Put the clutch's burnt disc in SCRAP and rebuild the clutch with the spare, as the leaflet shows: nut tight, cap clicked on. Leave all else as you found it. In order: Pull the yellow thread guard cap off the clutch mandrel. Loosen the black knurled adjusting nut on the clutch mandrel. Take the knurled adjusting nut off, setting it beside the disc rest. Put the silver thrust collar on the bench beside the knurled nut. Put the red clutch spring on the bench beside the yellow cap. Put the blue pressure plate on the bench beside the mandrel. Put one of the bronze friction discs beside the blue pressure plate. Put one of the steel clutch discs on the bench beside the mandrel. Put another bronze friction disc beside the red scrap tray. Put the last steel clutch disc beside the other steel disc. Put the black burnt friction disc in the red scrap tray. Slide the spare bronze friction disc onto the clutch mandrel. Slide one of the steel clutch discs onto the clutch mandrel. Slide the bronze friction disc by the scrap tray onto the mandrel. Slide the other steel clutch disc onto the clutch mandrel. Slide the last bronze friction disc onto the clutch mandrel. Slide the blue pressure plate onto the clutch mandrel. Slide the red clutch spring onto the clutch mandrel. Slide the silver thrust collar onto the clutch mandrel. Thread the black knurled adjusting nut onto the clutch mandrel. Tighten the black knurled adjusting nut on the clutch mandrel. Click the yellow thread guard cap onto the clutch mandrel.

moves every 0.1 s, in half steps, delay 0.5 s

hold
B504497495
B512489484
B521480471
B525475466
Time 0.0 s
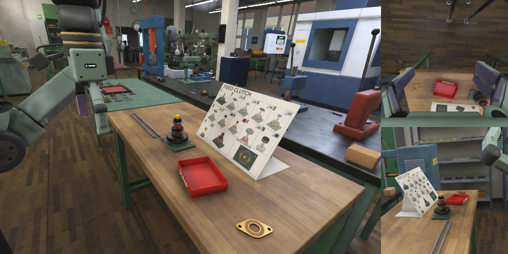C523 R452542346500600500443500582120e421520421

B522478470
B512488483
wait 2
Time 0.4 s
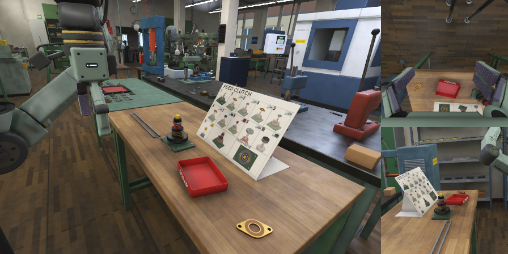C523 R456542342500600500446500584120e425520419

hold
hold
hold
hold
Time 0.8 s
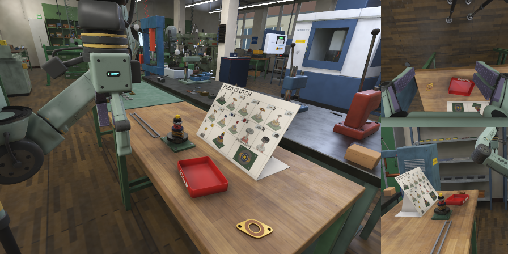C523 R468543330499600500452499588120e444520409

R502486512500496500460
R506472527500490500460
R512468561500482500460
R517474589500474500460e437494547
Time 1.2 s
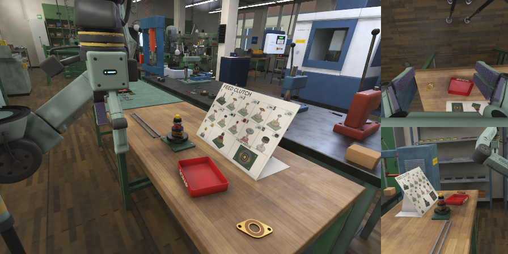C523 R467542331500600500452500588120e443520409

R520484607500468500460e415490556
R522492613500462500460e409490551
R522498613502460499460e419496542
R523502614502458499460e423498534
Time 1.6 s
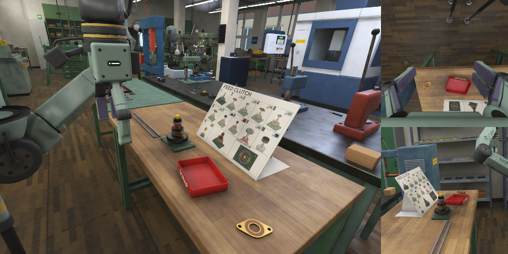C523 R467539335500600500448500585113e442520410

R522506613502458499460e432502529
R522508613502454499468e441504525
R523512614502452499500e448506520
R523514614500452500500e457508515
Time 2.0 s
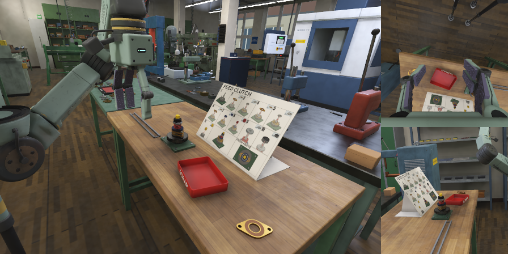C523 R471536357500600499429501570078e427519420

R524514612500454500500
R524516614502452499500
R522518613502452499500
R521520611502452499500
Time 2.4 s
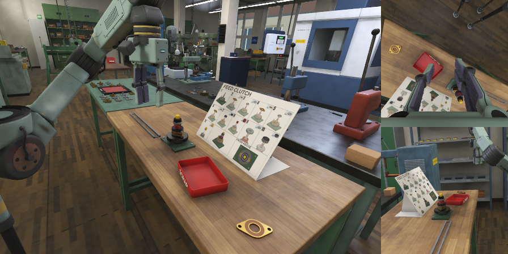C523 R476537381500600499410500544041e412519426

R524522612502454499500
R523526610502456499500
R523528608502458499500
R523532610502458499500
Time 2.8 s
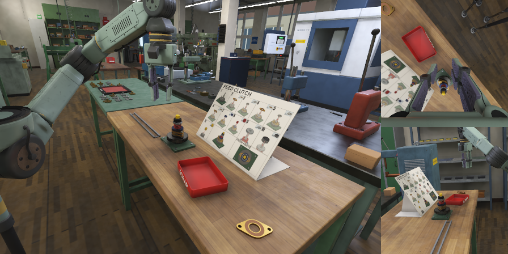C523 R480540402500600499401500516032e405521429

R524536606502462499500
R524540597502468499500
R520542578502476499500
R516540558502482499500
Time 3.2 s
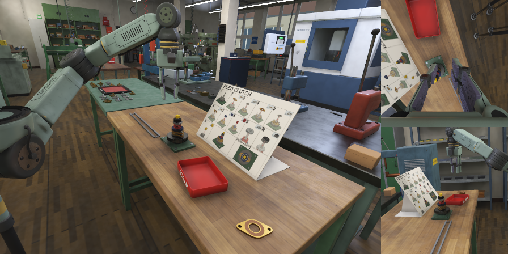C523 R484545428500600499402500479032e403524431

R510534533504488499500
R507524515504492499500
R503514503
hold
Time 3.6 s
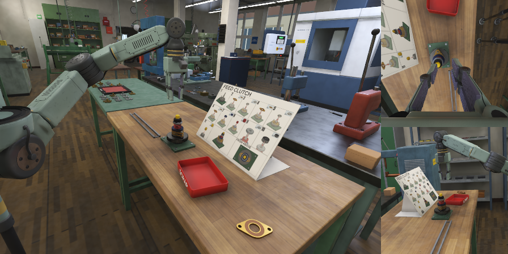C523 R488552449500600499411499454032e407527432

R500500500500500500500
hold
hold
hold
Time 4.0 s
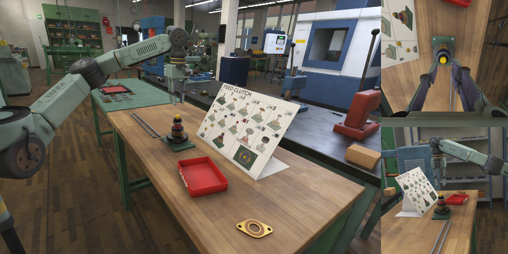C523 R489559456500600500415500447032e408531434

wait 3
R501516504
R502532506
R502550508
R502556506
R501554502
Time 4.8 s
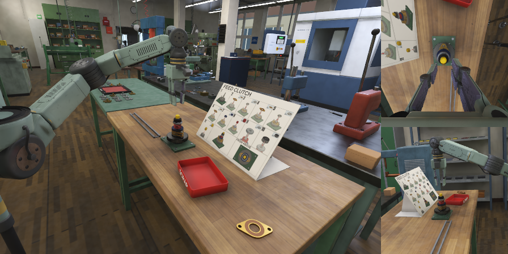C523 R489559456500600500415500447032e408531434

R500544500
R500530500
R500518500
R500508500
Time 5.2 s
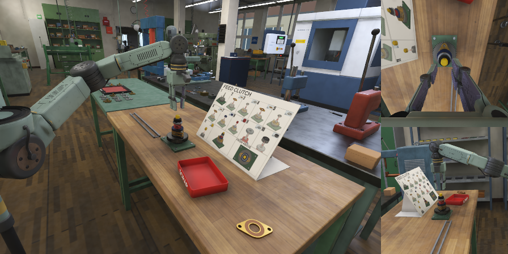C523 R490566457500600500415500447032e407534435

hold
hold
hold
R500500500500500500479
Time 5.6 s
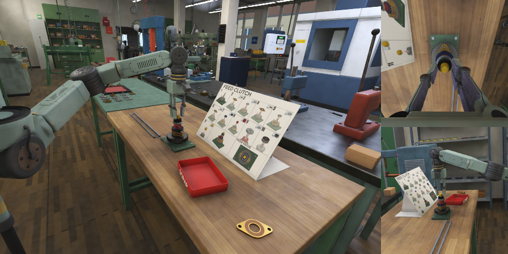C523 R490575457500600500415500447032e405538438

hold
hold
hold
hold
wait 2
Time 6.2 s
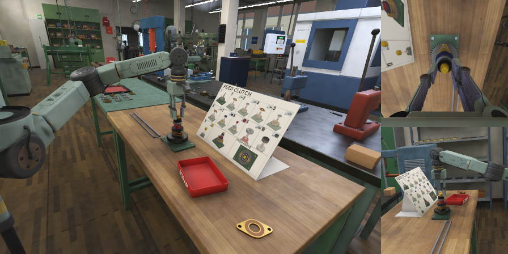C523 R490575457500600500415500447030e405539438

hold
R500490500500500500490
R500474500
R505460496
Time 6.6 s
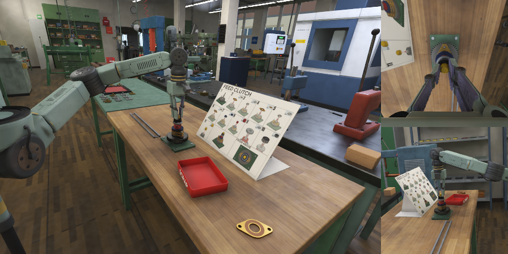C523 R490575457500600500415500447018e405539438

R515464487
R534486473
R554516456
R564546449
R563564447
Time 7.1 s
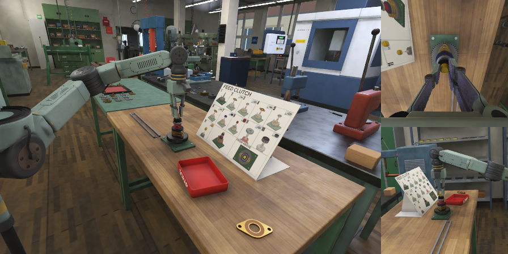C523 R490573457500600500415500447018e405538437

R557578453
R550584459
R542592466
R532592474
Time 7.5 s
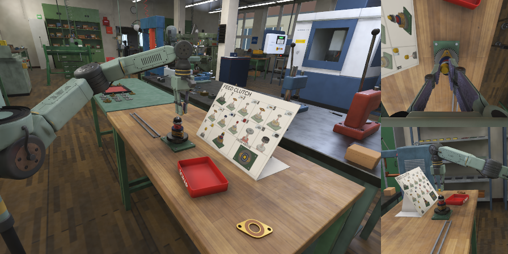C523 R496570452500600500415500447018e412536435

R518582484
R510570491
R503552497
R500538500
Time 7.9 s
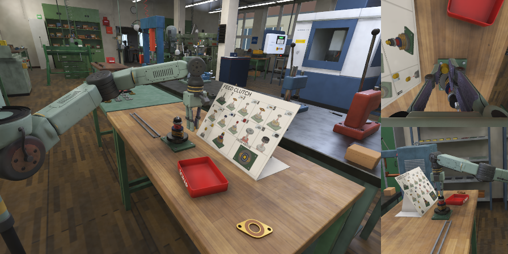C523 R509585442499600500415499447018e421543435

R500520500
hold
hold
R500502500500500500530
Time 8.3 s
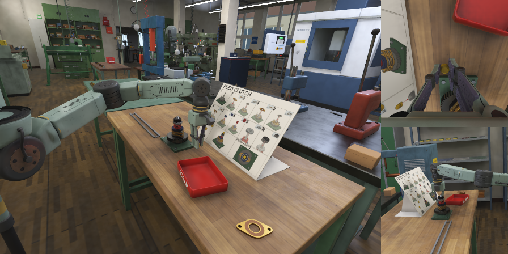C523 R513603438500600500415500447018e424551436

hold
hold
hold
hold
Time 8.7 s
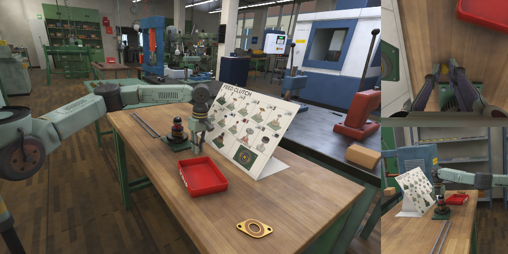C523 R513608438500600500415500447018e423553437

hold
R500496500
R500480500500504500500
R498460501500514500500
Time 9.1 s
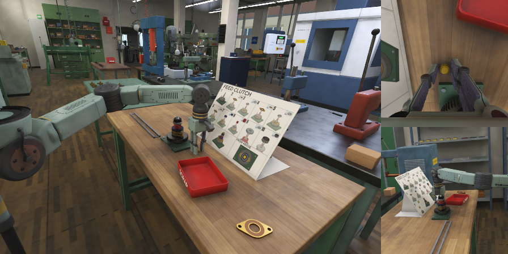C523 R514608438500600500415500447034e423554437

R495430504500538500500
R490410509500566500500
R484404515500586500500
R475406522500598500500
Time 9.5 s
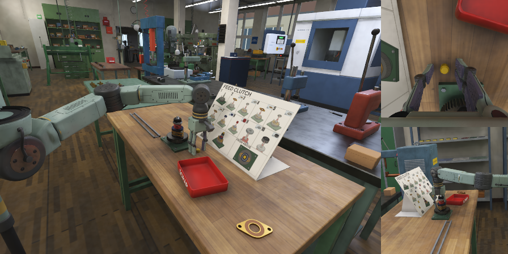C523 R513608438500600500415500447048e423554437

R465416528500600500500
R455426537500602500500
R445436546501604502500
R439452552501600502500
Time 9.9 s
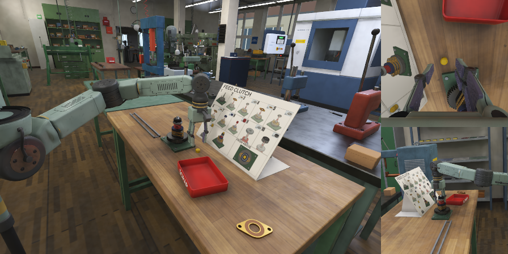C523 R512595439500600500404500471048e423548436

R435476553500588500500
R438500550500574500500
R460526533501548502500e457506511
R480544517501528502500e471500507
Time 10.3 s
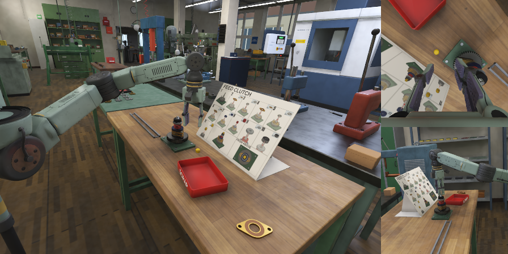C523 R505577445501600500409501541048e419542435

R495542504500512500500e483504505
R498530501500504500500e489506504
R500514500
hold
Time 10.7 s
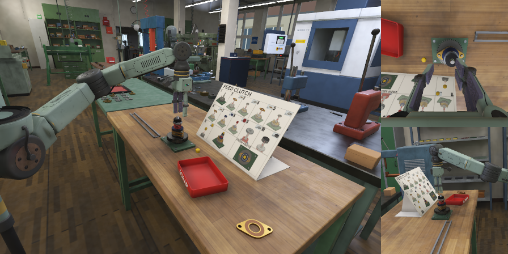C523 R492571455501600500451501587048e409541438

hold
hold
R500500500500500500460
R500500500500500500460
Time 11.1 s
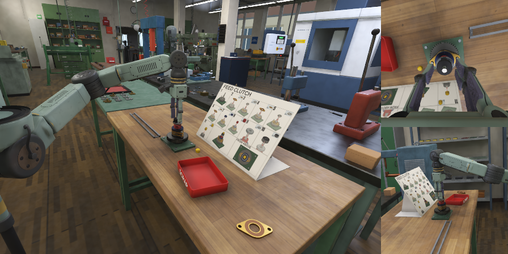C523 R490578457500600500463500593048e404542439

R500500500500500500460
R500500500500500500460
R500500500500500500463
hold
hold
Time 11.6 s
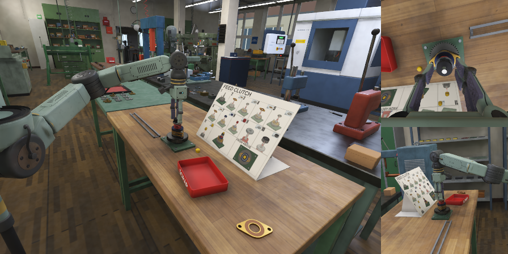C523 R490579457500600500463500593048e404542439

hold
R500500500500492500500
R500500500500476500500
R500500500500448500500
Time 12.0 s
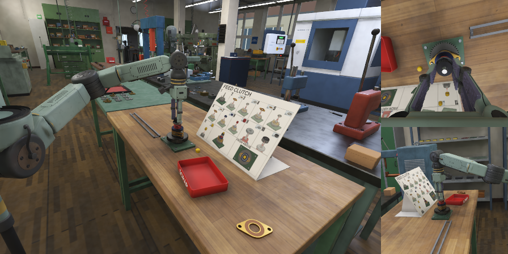C523 R490579457500600500463500593034e404542439

R500500500500416500500
R500500500500396500500
R500500500500390500500
R500500500500390500500
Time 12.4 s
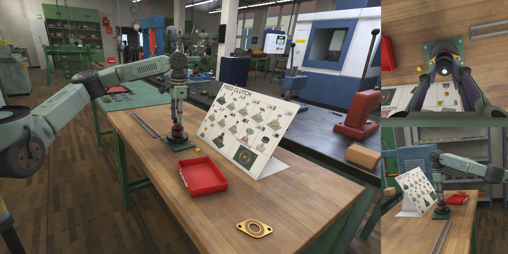C523 R490579457500600500460500592034e404542439

R500500500500386500500
R500500500500388500500
R500500500500390500500
R500500500500388500500
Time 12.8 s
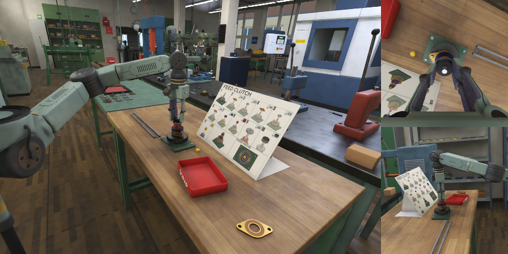C523 R490579457500600500414500552034e404540438

R500500500500388500500
R500500500500390500500
R500500500500386500500
R500498500500386500500e501494498
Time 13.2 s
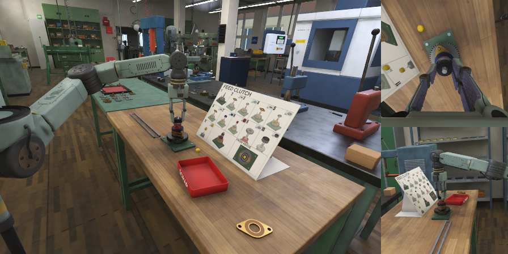C523 R490579457500600500403500474034e403537437

R500498500500388500500
R500498500500388500500
R500498500500388500500e501504502
R500498500500388500500
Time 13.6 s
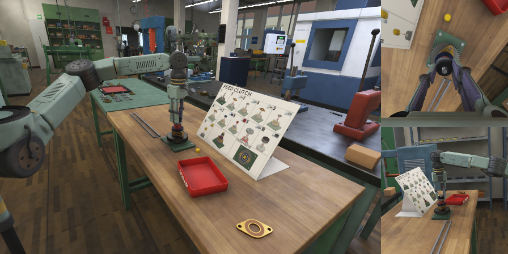C523 R489579457500600500452500412034e403533436

R500498500500388500500e502502501
R500498500500388500500e501504502
R500498500500388500500
R500498500500388500500e499496498
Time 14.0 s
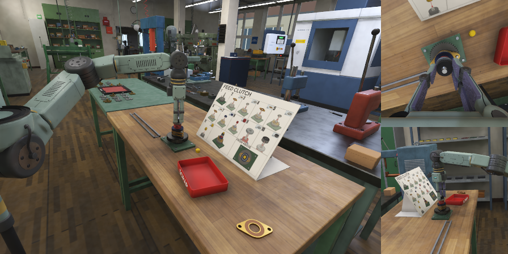C523 R489579457500600500531500405034e403530435

R500498500500388500500e498504501
R500498500500388500500
R500498500500388500500e500502500
R501498502500390500500e501504502
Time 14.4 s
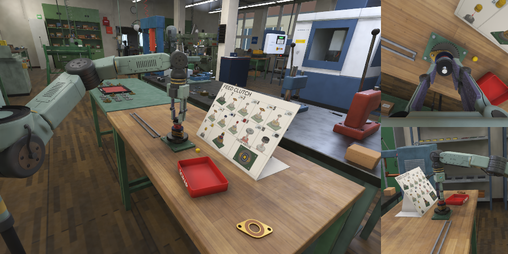C523 R489579457500600500590500457034e403532435

R500498500500390500500
R500498500500386500500
R500498500500388500500
R500498500500410500500
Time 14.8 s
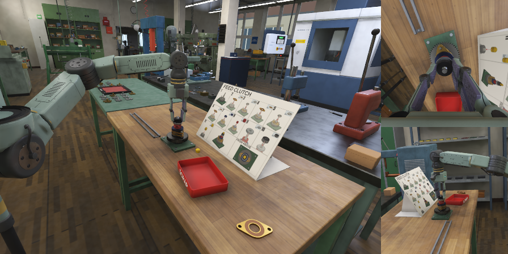C523 R489579457500600500593500536034e403531435

R500498500500454500500
hold
hold
R500498500500516500510
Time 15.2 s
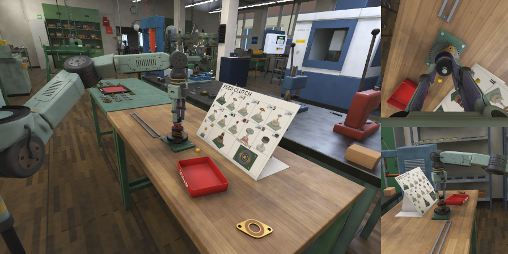C523 R490579457500600500539500592034e403530434

R500498500500538500508
R500500500500570500500
R500502500500596500500
R500502500500612500500
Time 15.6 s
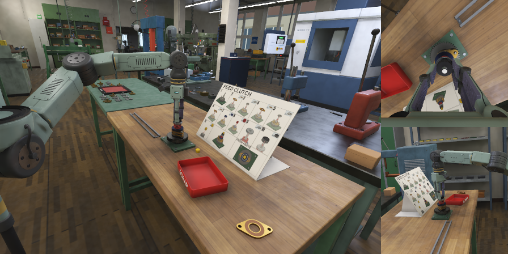C523 R490579457500600500509500600034e403527433

R501500502500614500500
R500500500500614500500
R500500500502616499500
R500502500502614499500
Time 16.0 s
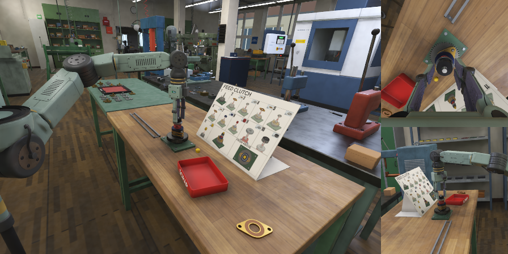C523 R490578457500600500544500590044e403528434

R500500500500614500500
R500500500500614500500
R500500500500614500500
R500500500500616500500
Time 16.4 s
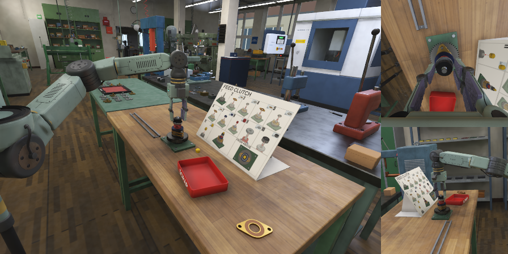C523 R490578457500600499596500529042e403533436

R500500500500614500500
R500500500502614499500
R500502500502614499500
R500502500500616500500
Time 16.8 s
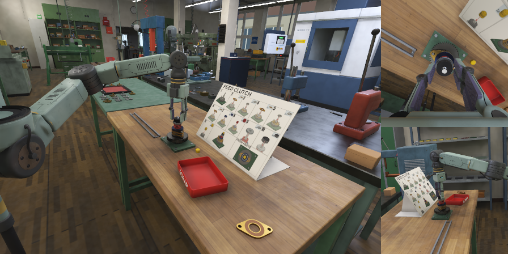C523 R489578457500600500586500449042e403537437

R502500499500614500500e502498499
R502500499500612500500
R500500500500614500500
R500500500500614500500
